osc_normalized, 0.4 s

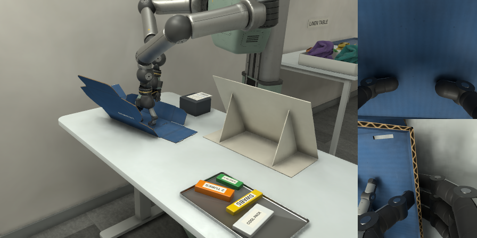R 431 -144 790, 27 15 -95, -83 -46 -31, 0, tips 0 -11 145, 23 6 145, 0 5 147, -23 5 147. L 483 -3 753, 1 -1 -100, -45 89 -1, 40, tips 0 29 129, 23 -102 130, 0 -29 130, -23 -101 130. Base. Camera 823 1363 1361, -32 -87 -38, -94 34 2

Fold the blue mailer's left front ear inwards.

[0.002, 0.000, -0.002, 0.000, 0.000, 0.000, 1.00, 0.000, 0.000, 0.000, 0.000, 0.000, 0.000, 0.000, 0.000, 0.000, 0.000, 0.000, 0.000, 0.001, 0.005, 0.122, 0.000, 0.000, 0.000, 0.11, 0.000, 0.006, -0.006, 0.000, 0.000, 0.000, 0.000, 0.000, 0.000, 0.000, 0.000, 0.000, 0.000, 0.000, 0.000]
